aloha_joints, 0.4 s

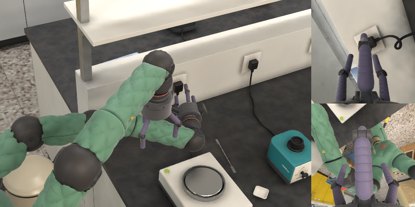R joints -34 25 6 68 -17 93 35, 495 10 337, 0 0 -100, 0 -100 0, 102. L joints -5 57 31 33 -114 82 27, 792 323 145, 40 91 -3, -1 -3 -100, 58. Torso joints 148. Camera -20 -892 1351, 37 66 -65, 89 -46 4
[-0.095, 0.987, 0.540, 0.568, -1.992, 1.436, 0.465, 0.57, -0.596, 0.437, 0.103, 1.182, -0.289, 1.619, 0.612, 1.00, 0.148]

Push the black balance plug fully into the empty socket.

[-0.128, 0.750, 0.707, 0.762, -2.059, 1.394, 0.571, 0.98, -0.597, 0.439, 0.103, 1.180, -0.289, 1.619, 0.612, 1.00, 0.148]
